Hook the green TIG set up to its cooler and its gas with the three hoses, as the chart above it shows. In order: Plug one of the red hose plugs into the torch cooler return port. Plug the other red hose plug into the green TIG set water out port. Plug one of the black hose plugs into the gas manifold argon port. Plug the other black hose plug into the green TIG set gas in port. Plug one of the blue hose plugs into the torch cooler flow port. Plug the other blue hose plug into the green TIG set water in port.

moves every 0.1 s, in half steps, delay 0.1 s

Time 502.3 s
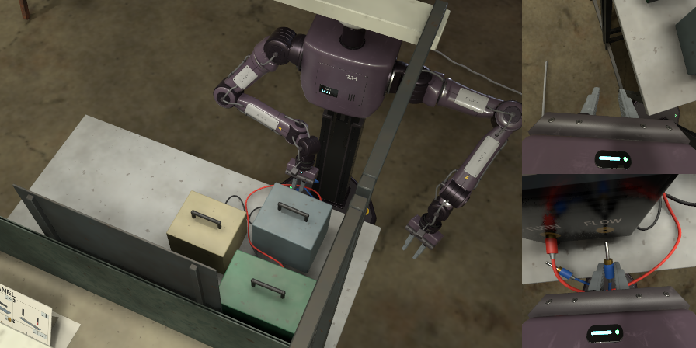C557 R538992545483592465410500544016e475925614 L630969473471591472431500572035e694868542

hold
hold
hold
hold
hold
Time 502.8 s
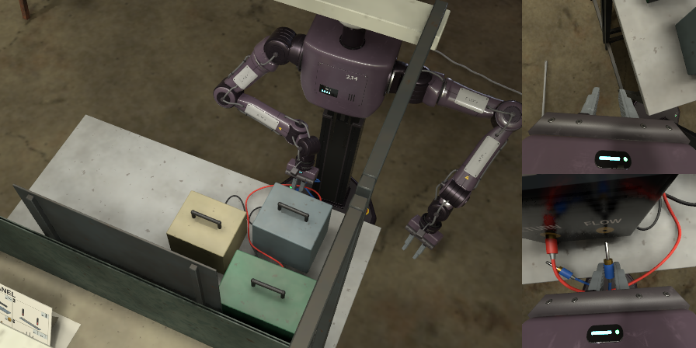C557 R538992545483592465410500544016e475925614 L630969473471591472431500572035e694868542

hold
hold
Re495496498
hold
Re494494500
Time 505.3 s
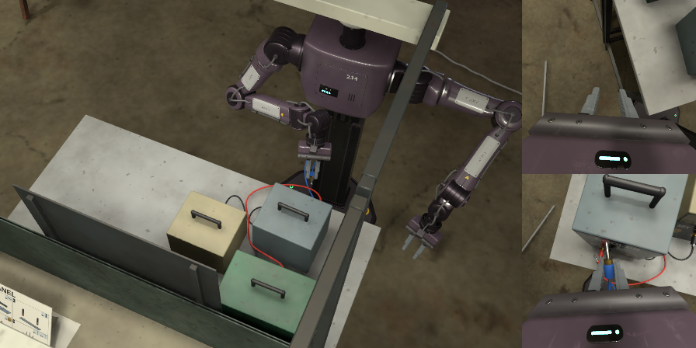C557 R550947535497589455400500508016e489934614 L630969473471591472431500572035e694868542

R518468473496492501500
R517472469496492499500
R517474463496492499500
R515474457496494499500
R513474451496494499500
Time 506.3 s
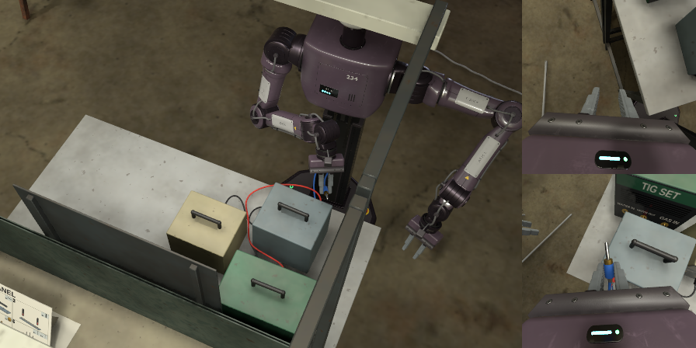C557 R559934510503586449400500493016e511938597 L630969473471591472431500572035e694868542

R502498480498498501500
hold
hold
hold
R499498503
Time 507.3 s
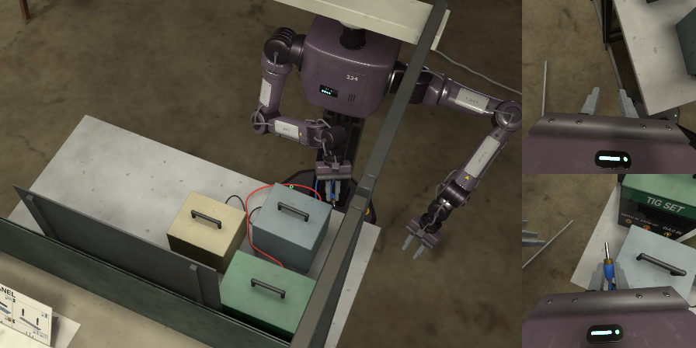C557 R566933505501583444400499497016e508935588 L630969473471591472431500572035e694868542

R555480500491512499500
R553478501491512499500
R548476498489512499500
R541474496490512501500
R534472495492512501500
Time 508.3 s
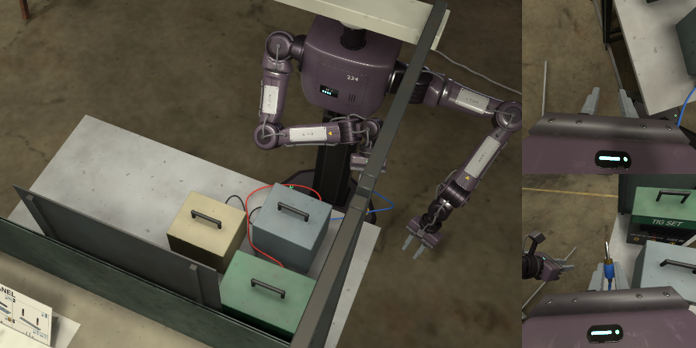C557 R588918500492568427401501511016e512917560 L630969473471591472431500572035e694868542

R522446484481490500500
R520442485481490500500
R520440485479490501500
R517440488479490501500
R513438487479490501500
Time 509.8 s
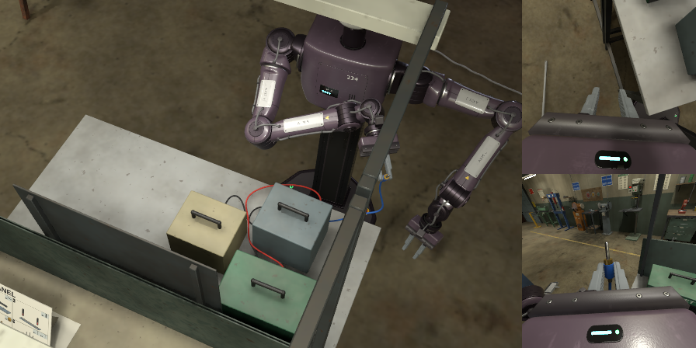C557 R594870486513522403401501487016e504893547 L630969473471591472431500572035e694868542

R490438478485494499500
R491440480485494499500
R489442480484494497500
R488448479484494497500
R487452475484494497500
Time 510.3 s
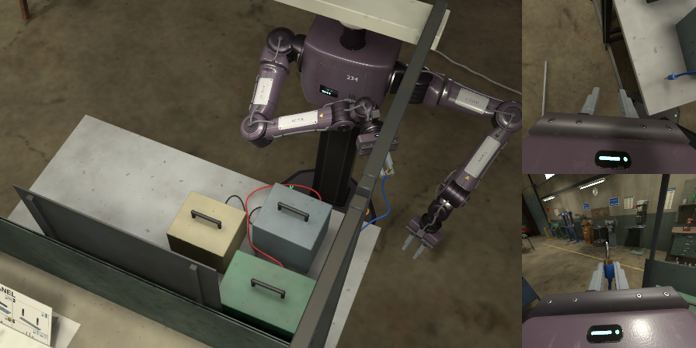C557 R592854479519508402402501481016e500889546 L630969473471591472431500572035e694868542

R489460474484494497500
R489468474484494497500
R486476473487494498500
R486480471489496499500
R483484470491498499500
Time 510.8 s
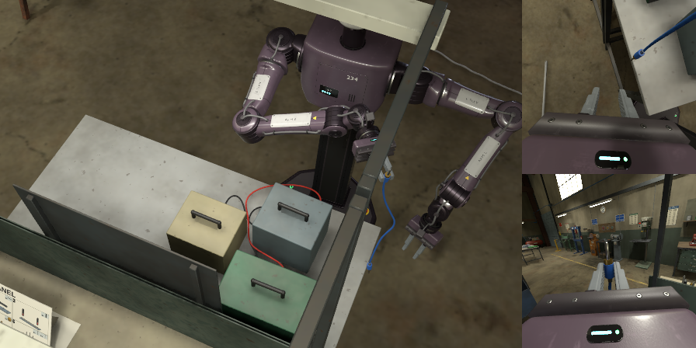C557 R589846470524495403403500476016e494883546 L630969473471591472431500572035e694868542

R482486466493498498500
R481488462493498498500e492490501
R479488458493498498500
R478488459493498498500
R475488458493498498500
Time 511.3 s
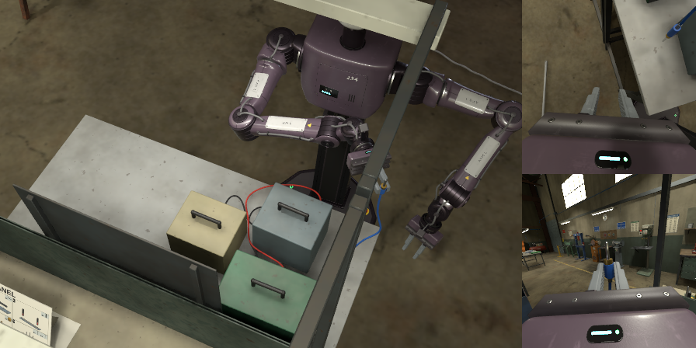C557 R584843458525489404403500474016e492880547 L630969473471591472431500572035e695868542

R472488457493498498500e497492499
R471490453493498498500
R470492451493498498500
R471492453493498498500
R478494465495500498500e507492496
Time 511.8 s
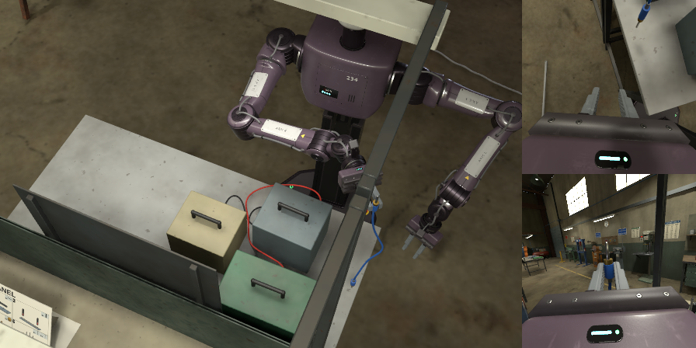C557 R576841444527483405404500473016e491879547 L630969473471591472431500572035e695869543

R485496480
R492496494
hold
hold
hold
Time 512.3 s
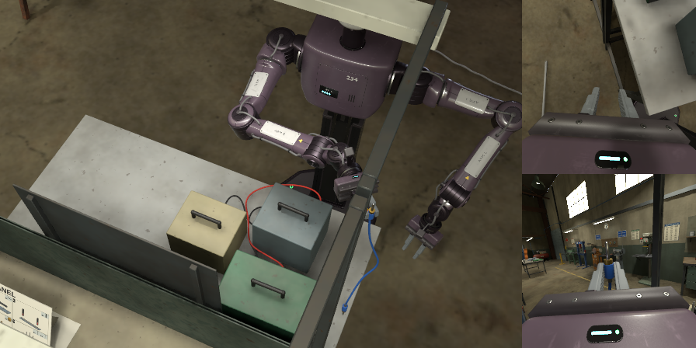C557 R575841441527481405404500473016e492878546 L630969473471591472431500572035e695868543

hold
hold
hold
hold
hold
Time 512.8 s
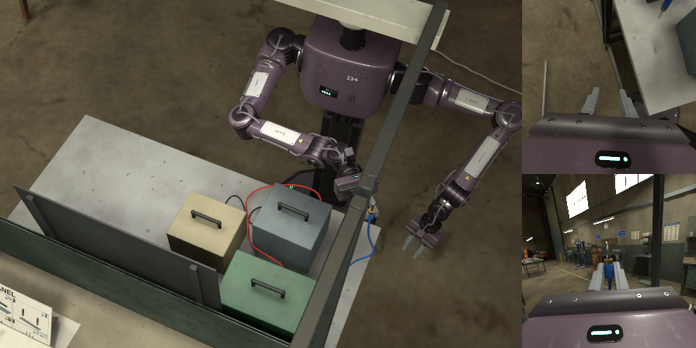C557 R575841441526482405404500473016e492878546 L630969473471591472431500572035e695868542

hold
hold
hold
hold
hold
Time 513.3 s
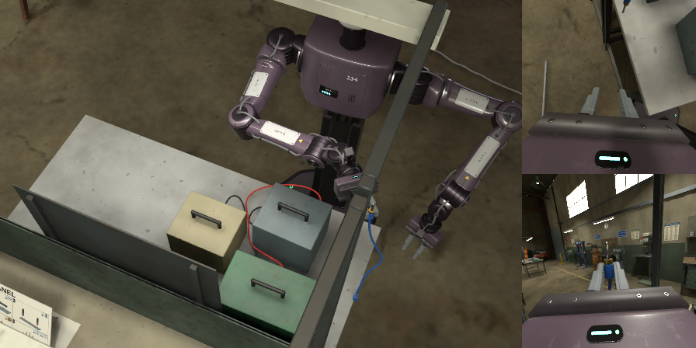C557 R575841441526482405404500473016e492878546 L630969473471591472431500572035e695868542

hold
hold
hold
hold
hold
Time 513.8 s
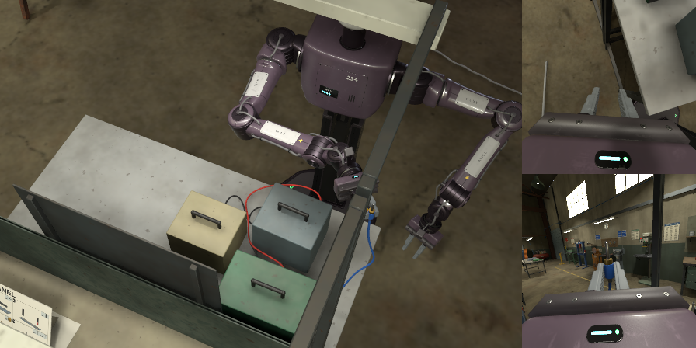C557 R575841441526482405404500473016e492878546 L630969473471591472431500572035e695868542

hold
hold
hold
hold
hold
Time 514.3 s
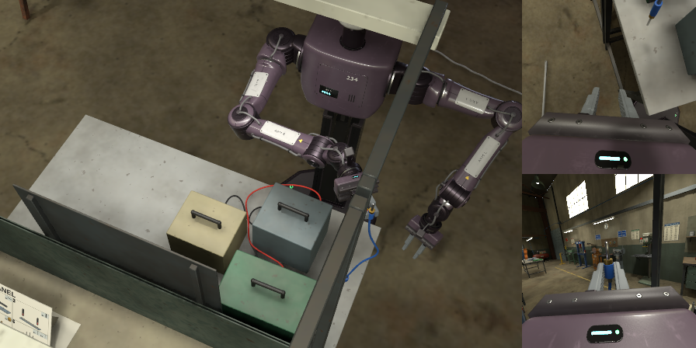C557 R575841441526482405404500473016e492878546 L630969473471591472431500572035e695868542

hold
hold
hold
hold
hold
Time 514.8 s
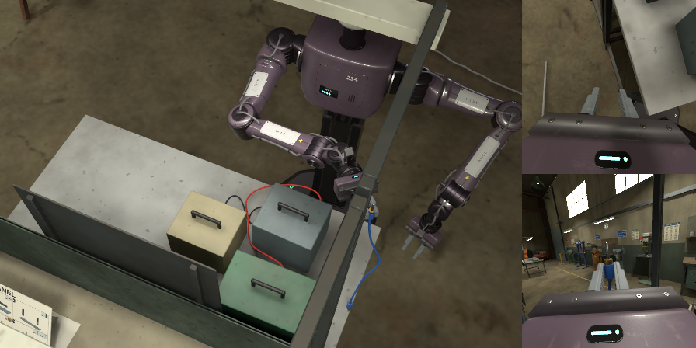C557 R575841441526481405404500473016e492878546 L630969473471591472431500572035e695868542

hold
hold
hold
hold
hold
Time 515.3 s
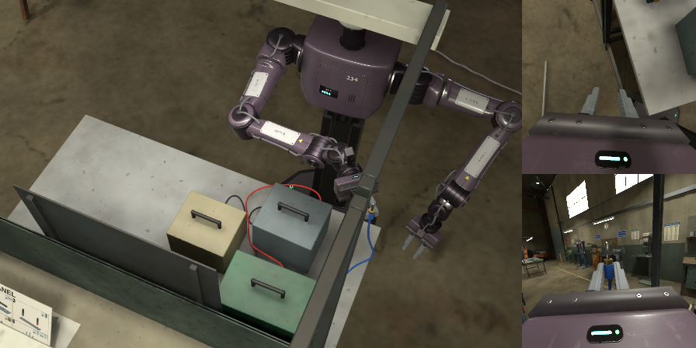C557 R575841441526482405404500473016e492878546 L630969473471591472431500572035e695868542

hold
hold
hold
hold
hold
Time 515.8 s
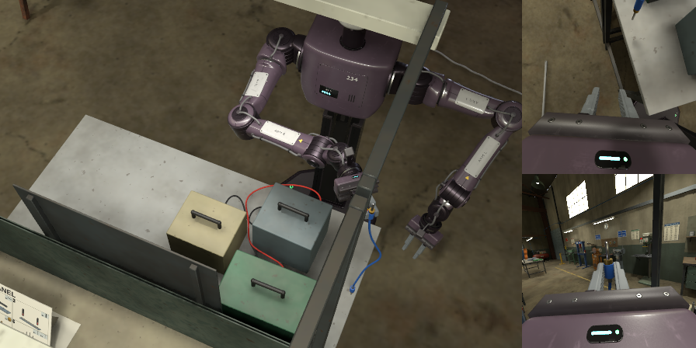C557 R575841441526482405404500473016e492878546 L630969473471591472431500572035e695868542

hold
hold
hold
hold
hold
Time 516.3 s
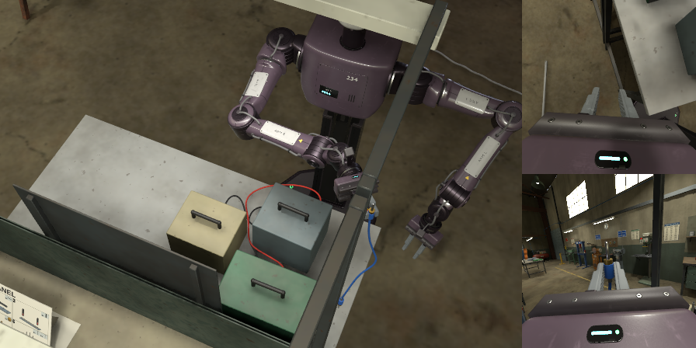C557 R575841441526482405404500473016e492878546 L630969473471591472431500572035e695868542

hold
hold
hold
hold
hold
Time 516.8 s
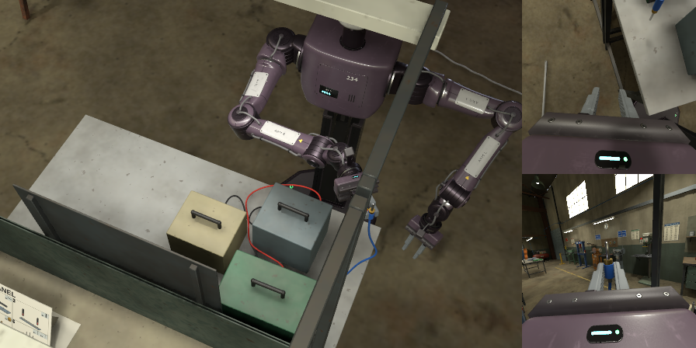C557 R575841441526482405404500473016e492878546 L630969473471591472431500572035e695868542

hold
hold
hold
hold
hold
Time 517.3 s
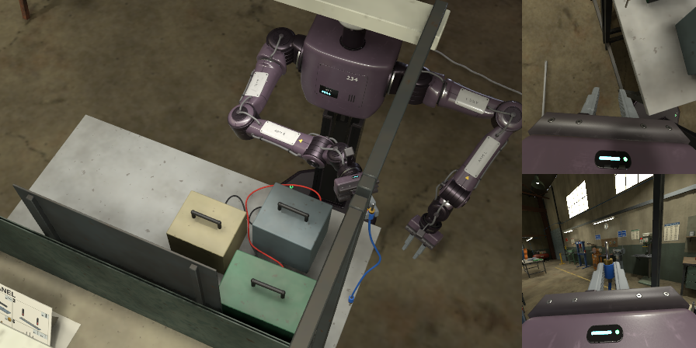C557 R575841441526482405404500473016e492878546 L630969473471591472431500572035e695868542

hold
hold
hold
hold
R496510506
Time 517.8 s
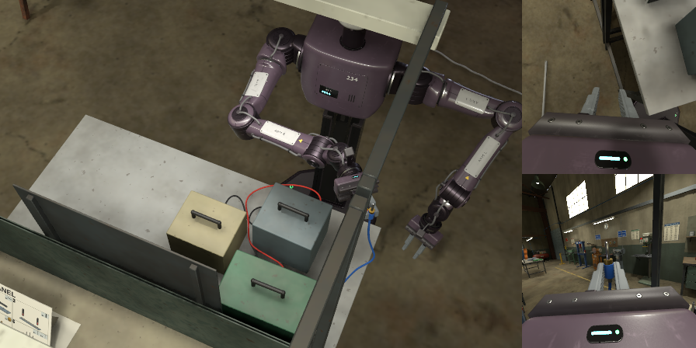C557 R575841441526482405404500473016e492878546 L630969473471591472431500572035e695868542

R494526508503502501500
R493538511505502502500
R492544513507504502500
R495546516510504503500e496512506
R498542520511506502500
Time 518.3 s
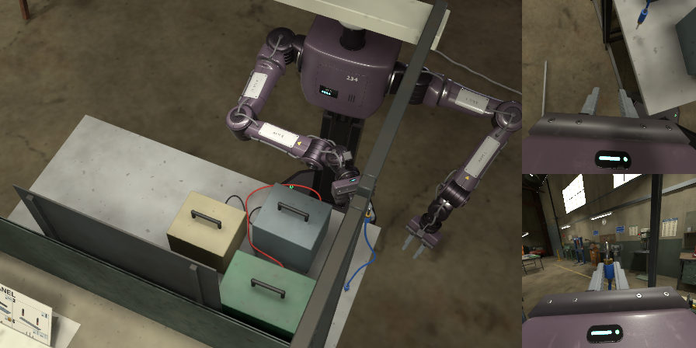C557 R573851443524487404403499475016e489882548 L630969473471591472431500572035e695868542

R502538525513506502500
R507538532516506503500
R511532538516506503500
R513530544516506503500
R514532546516506503500e510514499
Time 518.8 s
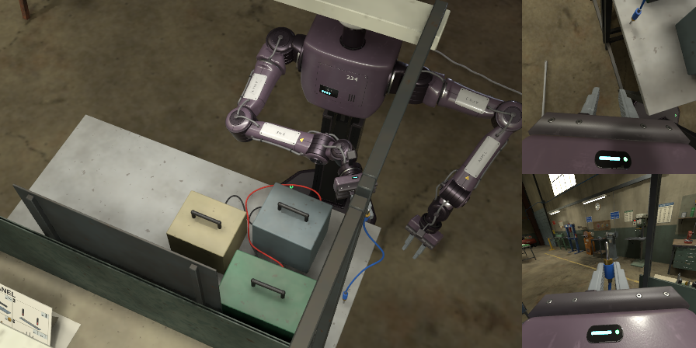C557 R576862451519502402402500481016e490887549 L630969473471591472431500572035e695868542

R515532544516506503500
R512532540516508503500
R509534539517508500500
R505538540517510500500
R500538542517510500500
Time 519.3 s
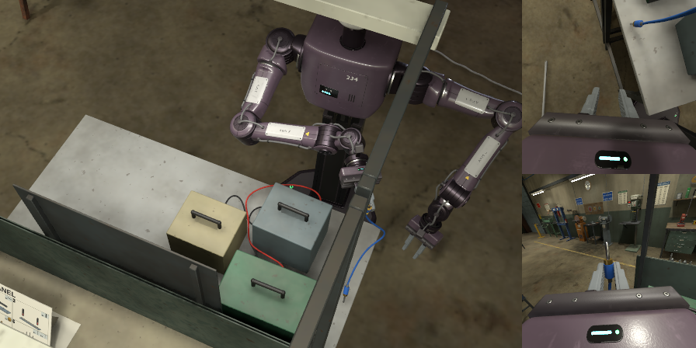C557 R579872462511518402401500488016e494893550 L630969473471591472431500572035e695868542

R496536544515510501500
R493538542518510502500
R493540541518510502500
R492540539517508500500
R490538537517508500500
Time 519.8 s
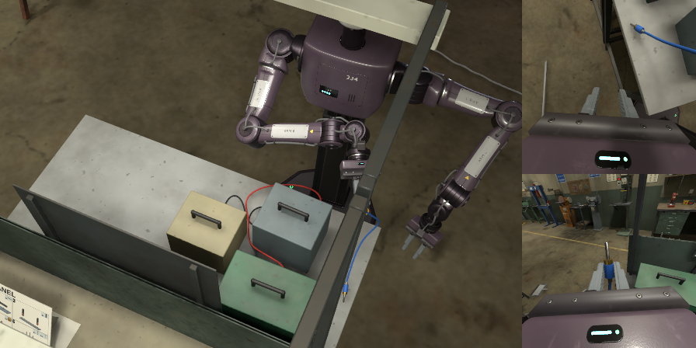C557 R577883473503534406400500497016e498902553 L630969473471591472431500572035e695868542

R487534536515510501500
R481532532513512500500
R477530527510514499500
R476530527508514499500
R472528529506514500500
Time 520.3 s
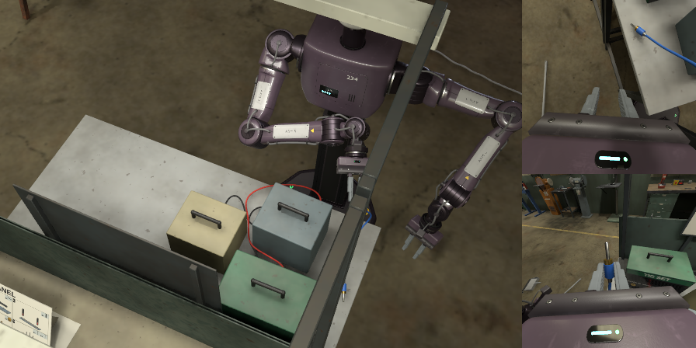C557 R572892480493544411400500508016e499907556 L630969473471591472431500572035e694868542

R467526533506516498500
R463524534508516497500
R461522534508514499500
R460522533508514499500
R456522532506514498500
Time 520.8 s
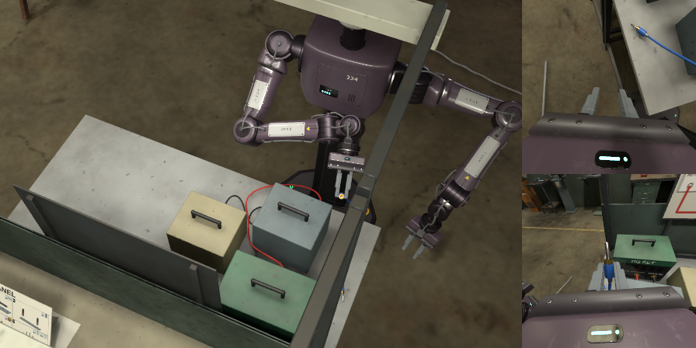C557 R563899488481550416402500522016e494909559 L630969473471591472431500572035e695868542

R452522531506516498500
R449520530508516497500
R451518530508514499500
R459514522506510500500
R472508516504508499500
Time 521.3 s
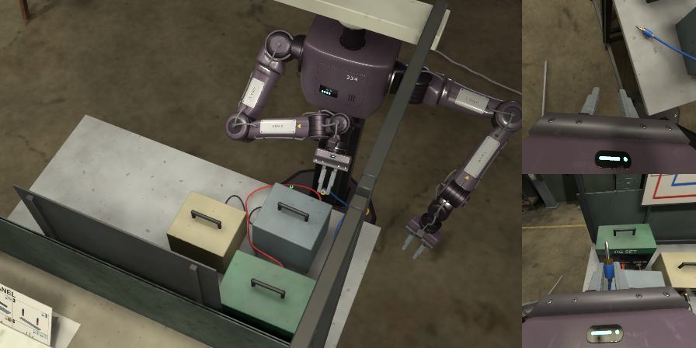C557 R550905495472555422406500534016e487912565 L630969473471591472431500572035e695868542

R484504510
hold
hold
hold
hold
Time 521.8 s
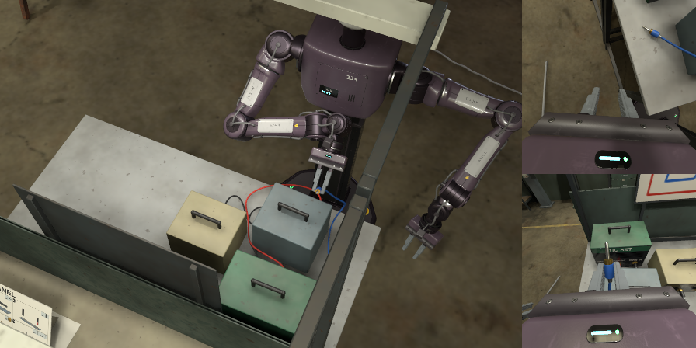C557 R548906496470556423407500536016e487912566 L630969473471591472431500572035e694868542

hold
hold
L484500497502496499500
L469504490504490499504
L456508481504486499500
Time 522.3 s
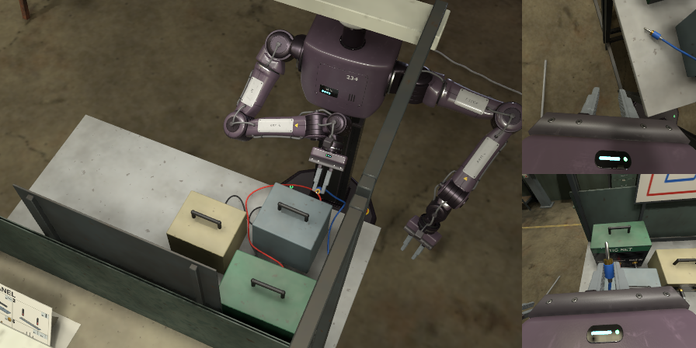C557 R548906496470556423407500536016e486912566 L627970472472592472428499570035e692868538

L448512478506484500500
L442514480508482499500
L440516485506480500500e445498432
Re504502501 L443514488506480500500
L446514489506482500500
